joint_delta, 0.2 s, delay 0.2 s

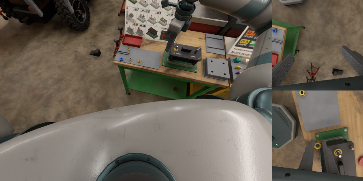R joints 83 54 -74 125 92 -100 -156, 491 -269 146, 0 0 -100, 72 -70 0, 16. L joints 108 39 -90 85 -77 103 -133, 657 268 294, 0 0 -100, 0 100 0, 128. Torso joints 679. Head -10 69. Camera 111 -10 551, 35 -6 -93, -17 -98 0

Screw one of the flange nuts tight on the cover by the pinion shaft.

R488561508500497504438484
